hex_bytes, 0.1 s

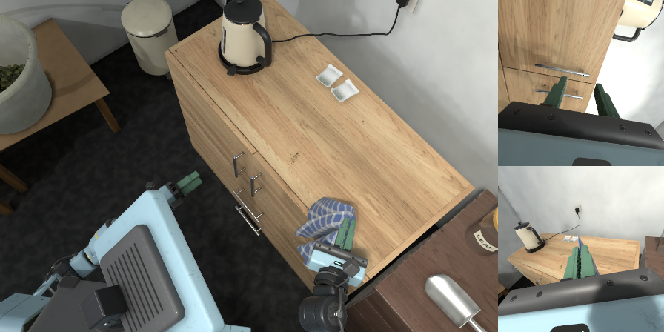R 202 955 273, 36 19 91, 93 0 -37, 4. L -193 1340 541, 79 -3 61, -3 -100 -2, 50. Camera 1767, -2 92 40, 100 2 0

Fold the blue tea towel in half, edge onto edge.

80282580E81A8067FFF327FF8008008008008008B7
